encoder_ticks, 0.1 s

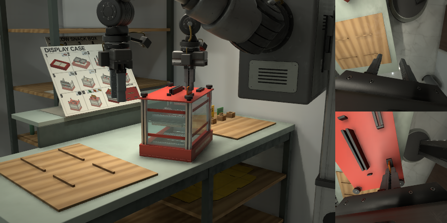R joints 118 8 -108 124 -63 15 106, 392 -60 245, 0 0 -100, -99 -17 0, 3. L joints 128 49 -119 133 -74 18 -136, 400 319 275, 0 0 -100, -80 59 0, 49. Torso joints 807. Base. Camera -217 1101 454, 50 -84 -22, -86 -51 0
3389,2135,818,3454,1330,2223,3250,3,3505,2605,697,3564,1203,2255,503,49,807,0,0,2048

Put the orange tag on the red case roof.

3388,2135,818,3455,1331,2221,3251,20,3506,2605,697,3564,1203,2256,502,49,807,0,0,2048
